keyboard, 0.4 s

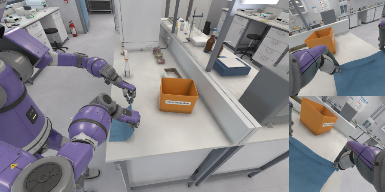R -45 555 383, 7 100 1, 99 -7 13, 0, tips 15 39 125, 16 52 126, 6 45 63, -11 43 55. L -70 566 566, 12 94 -33, -99 7 -16, 0, tips 15 -37 125, 17 -52 126, 6 -45 62, -10 -43 55. Camera 673, 1 68 74, 100 -2 0

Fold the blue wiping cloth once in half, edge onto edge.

R> d43 f14 w5 l1 L> d43 f15 w6 l1
